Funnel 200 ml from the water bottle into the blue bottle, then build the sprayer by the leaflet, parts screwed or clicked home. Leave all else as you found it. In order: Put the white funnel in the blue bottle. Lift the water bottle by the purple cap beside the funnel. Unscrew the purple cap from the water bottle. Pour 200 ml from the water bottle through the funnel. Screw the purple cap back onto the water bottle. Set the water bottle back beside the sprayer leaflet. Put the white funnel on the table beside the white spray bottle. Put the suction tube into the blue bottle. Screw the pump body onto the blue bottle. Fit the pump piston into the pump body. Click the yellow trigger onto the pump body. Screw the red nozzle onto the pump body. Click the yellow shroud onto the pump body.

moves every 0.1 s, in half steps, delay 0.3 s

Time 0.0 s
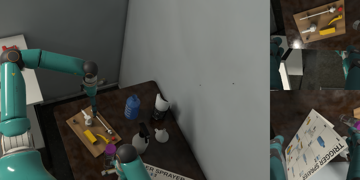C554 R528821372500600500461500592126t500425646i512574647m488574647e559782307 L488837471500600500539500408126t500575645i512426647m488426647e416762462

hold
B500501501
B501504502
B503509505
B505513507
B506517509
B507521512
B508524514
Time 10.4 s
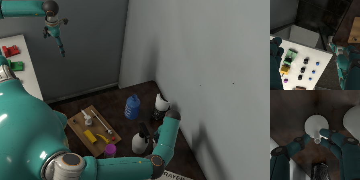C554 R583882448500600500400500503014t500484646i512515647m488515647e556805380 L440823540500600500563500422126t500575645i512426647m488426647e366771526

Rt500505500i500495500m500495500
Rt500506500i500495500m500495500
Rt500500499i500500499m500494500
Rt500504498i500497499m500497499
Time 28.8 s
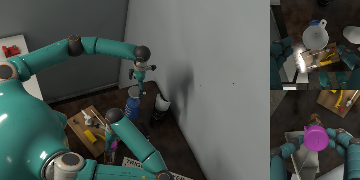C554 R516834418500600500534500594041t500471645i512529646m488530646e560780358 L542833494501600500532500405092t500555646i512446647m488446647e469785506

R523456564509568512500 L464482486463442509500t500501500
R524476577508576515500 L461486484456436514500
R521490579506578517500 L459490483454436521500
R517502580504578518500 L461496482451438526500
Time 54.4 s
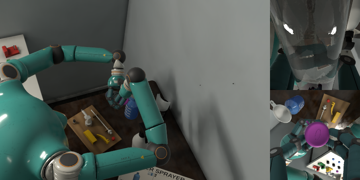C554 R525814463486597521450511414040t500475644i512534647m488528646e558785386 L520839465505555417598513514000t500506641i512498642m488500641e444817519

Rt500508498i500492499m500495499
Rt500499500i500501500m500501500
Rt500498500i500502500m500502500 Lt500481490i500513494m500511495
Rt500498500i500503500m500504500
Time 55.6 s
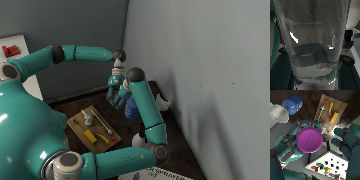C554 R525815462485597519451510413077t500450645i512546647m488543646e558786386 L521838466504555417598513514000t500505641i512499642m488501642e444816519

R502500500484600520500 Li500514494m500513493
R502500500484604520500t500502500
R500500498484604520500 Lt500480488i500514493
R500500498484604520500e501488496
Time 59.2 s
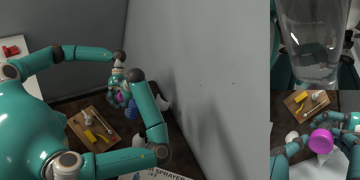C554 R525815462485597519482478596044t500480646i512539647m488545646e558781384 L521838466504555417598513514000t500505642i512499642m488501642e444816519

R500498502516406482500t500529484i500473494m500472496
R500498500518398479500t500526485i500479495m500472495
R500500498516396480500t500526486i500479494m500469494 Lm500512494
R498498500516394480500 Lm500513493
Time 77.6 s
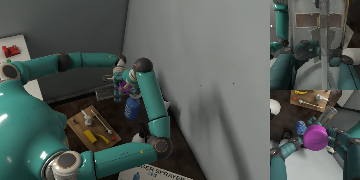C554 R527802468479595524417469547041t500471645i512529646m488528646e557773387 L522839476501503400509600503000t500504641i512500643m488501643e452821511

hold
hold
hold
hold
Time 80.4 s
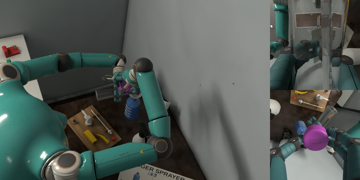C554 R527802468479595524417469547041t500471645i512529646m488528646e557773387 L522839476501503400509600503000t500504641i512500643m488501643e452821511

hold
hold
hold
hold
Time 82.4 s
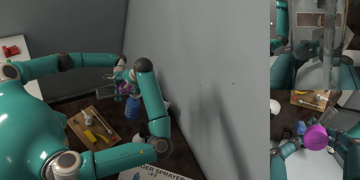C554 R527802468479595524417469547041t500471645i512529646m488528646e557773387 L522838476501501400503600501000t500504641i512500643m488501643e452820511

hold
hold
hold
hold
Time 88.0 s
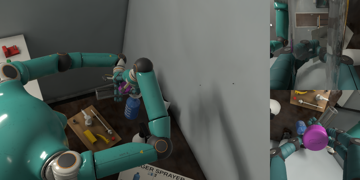C554 R527802468479595524417469547041t500471645i512529646m488528646e557773387 L522839476501503400509600504000t500504641i512500643m488501643e452821511

L498510500504500483500
L500512500506500480500
L502512500508500480500
L500510500506500480500
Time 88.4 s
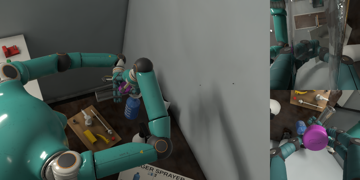C554 R527802468479595524417469547041t500471645i512529646m488528646e557773387 L521841476502506400521597507000t500504641i512500643m488501643e451821511

L498506500503500487500
L500502500
hold
hold
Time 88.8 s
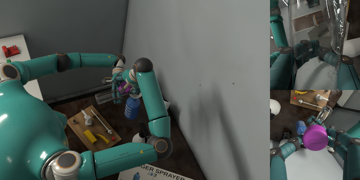C554 R527802468479595524417469547041t500471645i512529646m488528646e557773387 L521844476503510401536593510000t500504641i512500643m488501643e450822512

L500500500
hold
hold
hold
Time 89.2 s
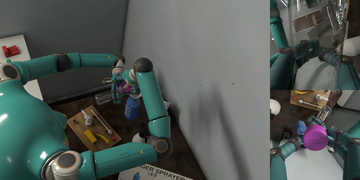C554 R527802468479595524417469547041t500471645i512529646m488528646e557773387 L521844476503510401537593510000t500504641i512500643m488501643e450822511

hold
hold
hold
hold
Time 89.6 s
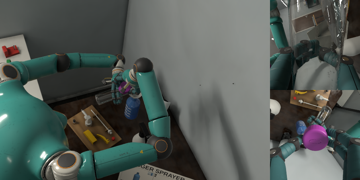C554 R527802468479595524417469547041t500471645i512529646m488528646e557773387 L521844476503510401536593510000t500504641i512500643m488501643e450822511

hold
hold
hold
hold
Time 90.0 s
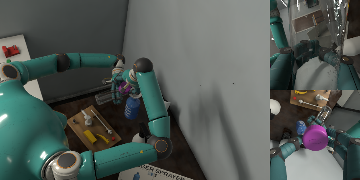C554 R527802468479595524417469547041t500471645i512529646m488528646e557773387 L521844476503510401536593510000t500504641i512500643m488501643e450822511

hold
hold
R500498500505474495500 L500498500507500484500
R502498500512450489500 L502498500511502467500
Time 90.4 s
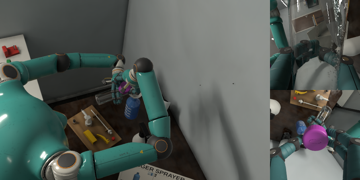C554 R527802468479595524417469547041t500471645i512529646m488528646e557773387 L521844476503510401536593510000t500504641i512500643m488501643e450822511

R502498500513442487500 L502496500511502460500
R500498498513440485500 L501494498513504460500
R500498500515440484500e500500500 L501490494518508461500
R500498500515438484500 L499488488522512460500
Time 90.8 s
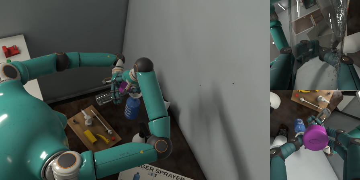C554 R527802468478595524407472524041t500471645i512529646m488528646e557775387 L521843476504514401551585514000t500504641i512500643m488501643e448822513

R500498498514436482500 L500486482523516460500
R500498498516434482500 L497484480527518459500
R500498500518434481500 L497482480529520458500
R500500500520436481500 L497484478529522456500
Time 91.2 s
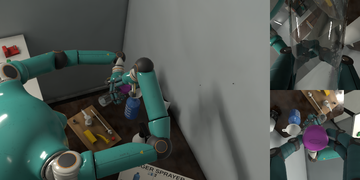C554 R527801468478595524404484476041t500471645i512529646m488528646e557776388 L521842474503526404576563520000t500504641i512500643m488501643e447820515

R500500498520436481500 L497486476531522456500
R500500498521440483500 L497486478530518460500
R500500500514464489500 L499490488517512476500
L499496496
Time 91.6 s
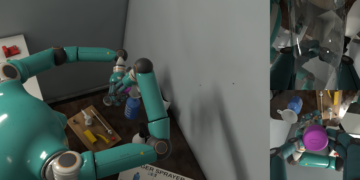C554 R527801468480594527427503432041t500471645i512529646m488528646e557778387 L521839469501546411594530516000t500504641i512500643m488501643e446816518

R500500500500498500500
hold
hold
hold
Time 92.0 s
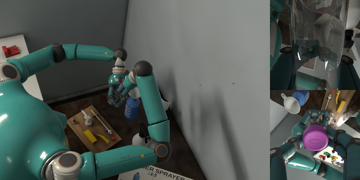C554 R527801468480593530444514418041t500471645i512529646m488528646e558779386 L521837467502555416598513511000t500504641i512500643m488501643e445815519

hold
hold
hold
hold
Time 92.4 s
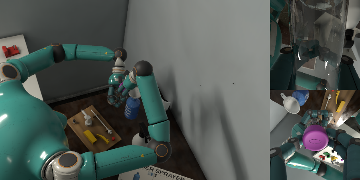C554 R527801468479593529444514418041t500471645i512529646m488528646e558780386 L520837467502555416598514511000t500504641i512500643m488501643e445815519

hold
hold
R491514498523510484500e510504463
R480528494543518472500
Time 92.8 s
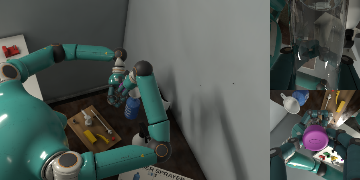C554 R527801468479593529444513418041t500471645i512529646m488528646e558780386 L520837467502555416598514511000t500504641i512500643m488501643e445815519

R480528492536514477500
R487522499518508490500 L500500500
R495520505507502496500
R497516507502500500500
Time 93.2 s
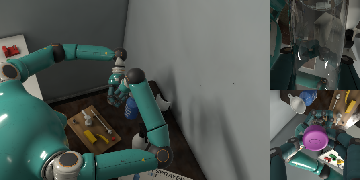C554 R525805468495588548441536428041t500471645i512529646m488528646e560782378 L520837467502555416598514511000t500504641i512500643m488501643e445815519

R499508506
R504502507
R506500509
R506498509
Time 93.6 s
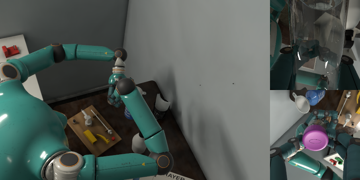C554 R524808469498585553441542431041t500471645i512529646m488528646e560784377 L521837467502554416598514511000t500504641i512500643m488501643e445815519

R504500507493498504500
R503502505487494507500
R503502505486494509500
R503502505484494510500
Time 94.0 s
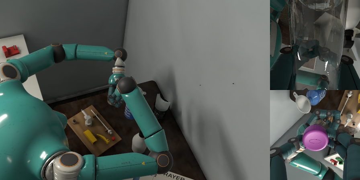C554 R525808470498586552441540430041t500471645i512529646m488528646e559784379 L521837467502554416598514512000t500504641i512500643m488501643e445815519

R501502506484494510500
R503504505483494508500
R503504505485494508500
R501502506487494507500
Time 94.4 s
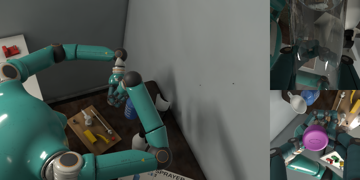C554 R525809471489590541442527424041t500471645i512529646m488528646e558783384 L521837467502554416598514511000t500504641i512500643m488501643e445815519

R500504502491496506500
R500502498
R497502497
hold
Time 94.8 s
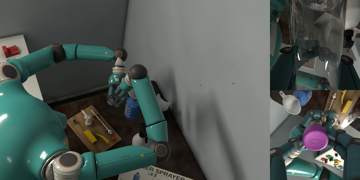C554 R525810472481593531444516419041t500471645i512529646m488528646e557783388 L521837467502554416598514511000t500504641i512500643m488501643e445815519

R500500500
hold
hold
hold
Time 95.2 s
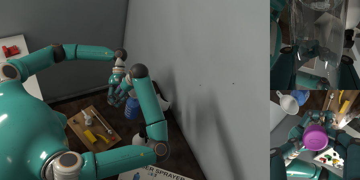C554 R525810472481593530444515418041t500471645i512529646m488528646e557783388 L520837467502554416598514511000t500504641i512500643m488501643e445815519

hold
hold
hold
Rt500526492i500478493m500477492
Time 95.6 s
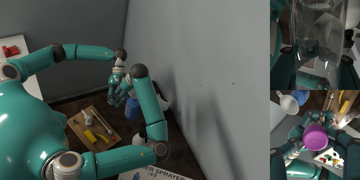C554 R525810472481593530444515418041t500471645i512529646m488528646e557783388 L521837467502554416598514511000t500504641i512500643m488501643e445815519

R500502500t500521495i500481495m500481494
Rt500517496i500484496m500484495
R499504502t500516497i500486497m500486496
R499504502497514503500t500515496i500488497m500488496
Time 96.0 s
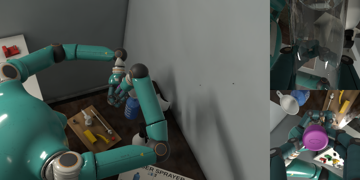C554 R525810472481593530444515418041t500470645i512529646m488528646e557783388 L521837467502554416598514511000t500504641i512500643m488501643e445815519

R500504502491546514500t500514497i500489498m500489497
R500502502485572522500t500513497i500490498
R502502500484580526500m500490497
R500502500484582526500t500512497
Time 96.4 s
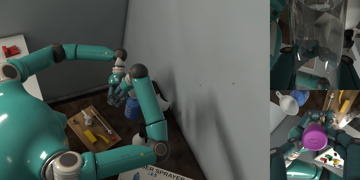C554 R525811472481594530437512424042t500469646i512529646m488527646e557783388 L521837467502554416598514511000t500504641i512500643m488501643e445815519

R500504500482584527500
R500502502482584527500i500490498
R500502502484582526500
R500502500484582526500t500511498m500490498
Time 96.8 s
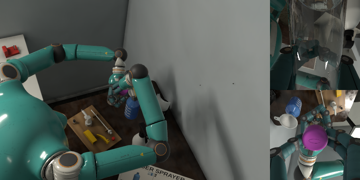C554 R525811472481594530404489474042t500469646i512529646m488528646e557783388 L520837467502554416598514511000t500504641i512500643m488501643e445815519

R500502500484582526500
R500502500484582526500
R500502500484584528500
R500502500484584528500
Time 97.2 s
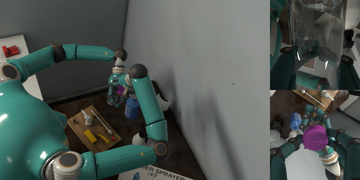C554 R525811472482594530412471537042t500469646i512529646m488528646e557783388 L520837467502554416598514511000t500504641i512500643m488501643e445815519

R500502500484582526500
R500500500484582526500
R500502500484584528500
R500502500484584526500
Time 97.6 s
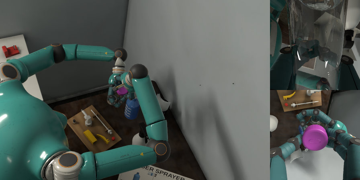C554 R525812472482594530458465584042t500469646i512529646m488528646e557782388 L520837467502554416598514511000t500504641i512500643m488501643e445815519

R500502500484582526500
R500502502486582526500
R500502500486584526500
R500502500484584526500
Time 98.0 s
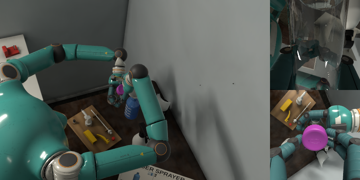C554 R525812472481594529522475594042t500469646i512529646m488528646e557782387 L521837467502554416598514511000t500504641i512500643m488501643e445815519

R500502502484584526500
R500500502485584524500
R500500500485584524500
R500502500484584526500
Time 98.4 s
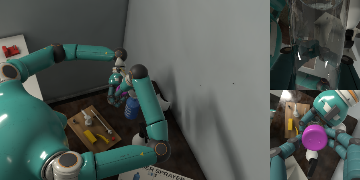C554 R525812472481594529577496564042t500469646i512529646m488527646e557781387 L521837467502554416598514511000t500504641i512500643m488501643e445815519

R500502500484584526500
R500502502483584524500
R500502502483582524500
R500502500488558517500t500512497i500491497m500492498
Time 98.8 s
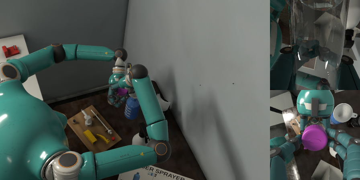C554 R525812472480593530598519505042t500469646i512529646m488527646e558781387 L521837467502554416598514511000t500504641i512500643m488501643e445815519

R500502500495524505500
hold
hold
hold
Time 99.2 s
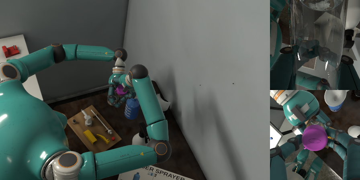C554 R524812472480593530584532457042t500469646i512529646m488528646e558780386 L521837467502554416598514511000t500504641i512500643m488501643e445815519

hold
hold
hold
hold
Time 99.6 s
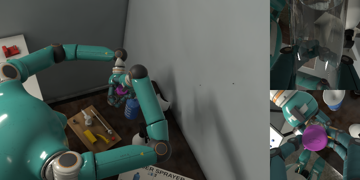C554 R524812472481593530584531457042t500469646i512529646m488528646e558780386 L521837467502554416598514511000t500504641i512500643m488501643e445815519

Rt500510498i500492498m500493498
Rt500504499i500497499m500497499
Rt500499500i500501500m500501500
Rt500498500i500502500m500502500
